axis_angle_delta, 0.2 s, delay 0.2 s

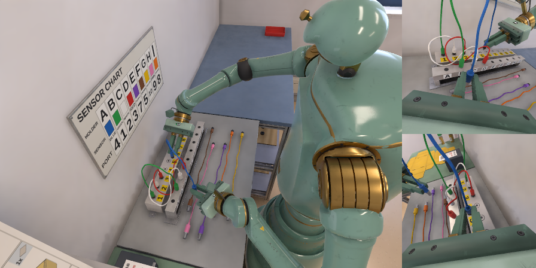R 553 0 121, 9 80 -59, 99 -12 0, 12. L 421 141 115, 79 -44 -42, -48 -88 0, 14. Base. Camera 269 549 836, 20 -67 -72, -97 -24 -5

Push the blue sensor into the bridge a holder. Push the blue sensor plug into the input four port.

right position: 1.7 1.6 -0.6; rotation: 0.08 -0.22 -0.97 0.8; gripper: 0.0
left position: 0.8 -0.3 0.1; rotation: 0.03 -0.07 1.00 5.5; gripper: 0.0
